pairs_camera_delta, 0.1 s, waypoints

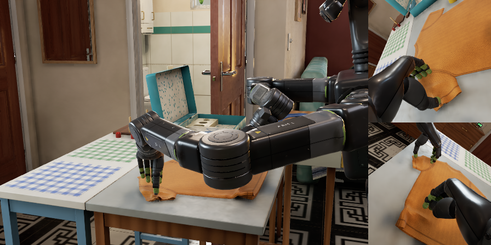R 147 138 1180, -4 100 5, -95 -5 31, 0, tips 15 64 113, 22 46 122, 4 51 123, -12 51 122, -28 53 110. L -77 177 1179, 2 97 24, 3 24 -97, 60, tips 15 -9 124, 21 -84 125, 4 -84 125, -12 -85 121, -28 -87 109. Base. Camera 460, -2 -98 -22

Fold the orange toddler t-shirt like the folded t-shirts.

R: position x=+0 y=+0 z=+1 rotation rx=+0.3 ry=-0.1 rz=-0.2 thumb thumb_x=+5 thumb_y=+10 thumb_z=-7 index index_x=-3 index_y=-10 index_z=-6 middle middle_x=+1 middle_y=-8 middle_z=-4 ring ring_x=+0 ring_y=+0 ring_z=+0 little little_x=+0 little_y=+0 little_z=+0 | L: position x=+0 y=+5 z=+1 rotation rx=-0.2 ry=-0.4 rz=+0.0 thumb thumb_x=+0 thumb_y=+0 thumb_z=+0 index index_x=+0 index_y=+0 index_z=+0 middle middle_x=+0 middle_y=+0 middle_z=+0 ring ring_x=+0 ring_y=+0 ring_z=+0 little little_x=+0 little_y=+1 little_z=+0 | base forward=+0 left=-1 turn_left=+0.0
